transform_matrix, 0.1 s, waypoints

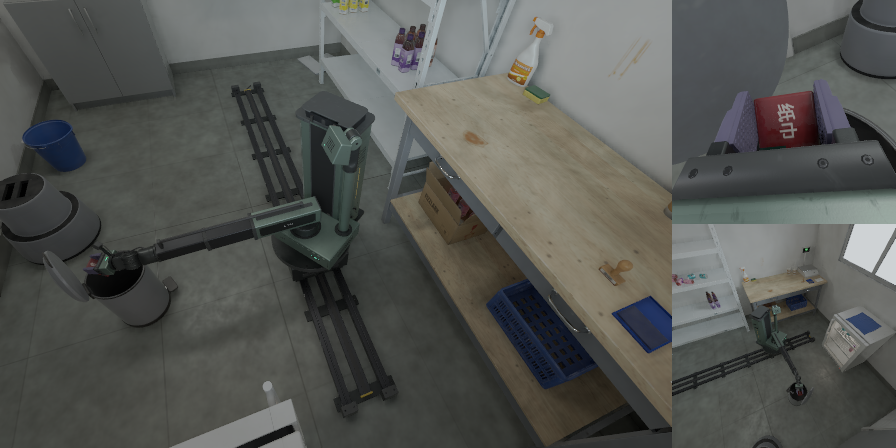R 785 -578 441, 57 -80 -19, -82 -57 -2, 54. Base. Camera 836 638 1697, -53 -31 -79, -55 83 5
matrix: 0.093 -0.820 0.565 0.785 -0.161 -0.573 -0.804 -0.578 0.983 -0.016 -0.185 0.441; gripper: 0.054
base: 0.000 0.000 0.000

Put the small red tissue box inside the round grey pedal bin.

matrix: 0.215 -0.851 0.480 0.786 -0.352 -0.526 -0.774 -0.570 0.911 -0.003 -0.412 0.401; gripper: 0.044
